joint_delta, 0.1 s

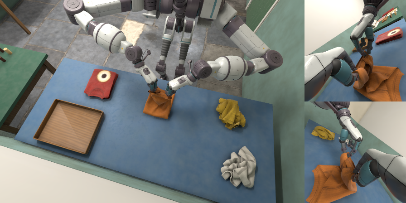R joints 134 56 -108 131 49 -37 46, 637 -48 160, 24 16 -96, 61 74 28, 0, tips 23 48 152, 24 71 154, 9 55 79. L joints 95 59 -65 131 57 -48 25, 644 73 159, 25 -21 -94, -62 72 -33, 0, tips 23 -48 151, 25 -69 153, 9 -56 79. Torso joints 353. Base. Camera 1092 95 1053, -38 -12 -92, -26 96 -2

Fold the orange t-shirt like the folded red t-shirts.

R457515517546410469545500t501520492i503481492m500500500 L464523502541445515523500t501483494i503517493m500500500 B500500500
